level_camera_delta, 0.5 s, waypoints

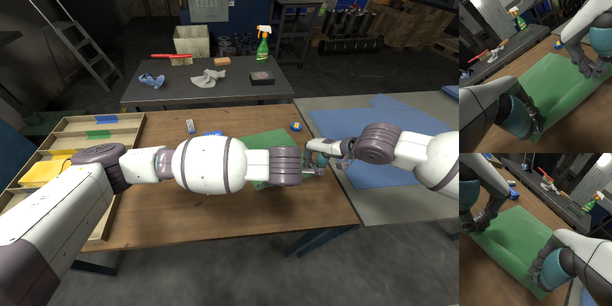R 308 549 384, 1 100 -4, -43 4 90, 0, tips 21 46 154, 29 63 155, 6 61 154. L 135 549 335, 1 100 -5, 9 -5 -99, 0, tips 21 -42 154, 30 -61 154, 6 -61 153. Base. Head -6 50. Camera 1407, 0 77 64, 100 0 0

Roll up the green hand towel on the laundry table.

R495503521467500491501t504531487i500478490m501491495 L494503523467500491500t503466487i498519492m500507497 B500500500
